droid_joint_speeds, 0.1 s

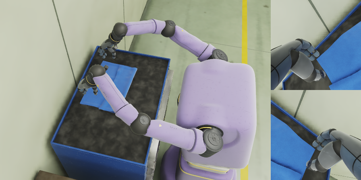R joints 124 18 -90 59 83 -87 47, 686 -143 97, -16 2 -99, 98 -10 -16, 42, tips 17 12 105, 26 69 107, 7 69 107. L joints 121 11 -85 48 83 -84 32, 703 116 95, -16 2 -99, -98 10 16, 42, tips 16 -12 106, 26 -69 107, 7 -69 107. Torso joints 205. Camera 299 835 1160, 14 -59 -80, -97 -24 0

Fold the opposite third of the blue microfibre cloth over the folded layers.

[-0.23, 0.05, -0.05, 0.06, -0.31, 0.44, 0.12, 0.49, 0.000, 0.000, 0.000, 0.000, 0.000, 0.000, 0.000, 0.000, 0.000, -0.23, -0.01, -0.04, -0.02, -0.25, 0.46, 0.03, 0.49, 0.000, 0.000, 0.000, 0.000, 0.000, 0.000, 0.000, 0.000, 0.000, 0.000]
